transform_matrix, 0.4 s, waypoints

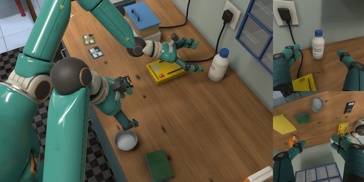R 405 217 300, 32 38 -87, -58 80 14, 69, tips 0 -44 145, 12 43 146, -12 43 146. L 527 608 129, 89 37 -27, 38 -93 -1, 99, tips 0 59 145, 12 -57 147, -12 -57 147. Camera 542 -120 891, -19 54 -82, 94 33 0
right matrix: -0.752 -0.578 0.316 0.405 -0.456 0.803 0.384 0.217 -0.476 0.145 -0.867 0.300; gripper: 0.069; thumb: 0.000 -0.044 0.145; index: 0.012 0.043 0.146; middle: -0.012 0.043 0.146
left matrix: 0.252 0.376 0.891 0.527 0.089 -0.926 0.366 0.608 0.964 -0.013 -0.267 0.129; gripper: 0.099; thumb: 0.000 0.059 0.145; index: 0.012 -0.057 0.147; middle: -0.012 -0.057 0.147

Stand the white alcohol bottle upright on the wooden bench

right matrix: -0.752 -0.578 0.316 0.406 -0.456 0.803 0.384 0.217 -0.476 0.145 -0.867 0.300; gripper: 0.070
left matrix: 0.253 0.376 0.891 0.521 0.089 -0.927 0.365 0.606 0.963 -0.013 -0.268 0.134; gripper: 0.100; index: 0.012 -0.058 0.147; middle: -0.012 -0.058 0.147
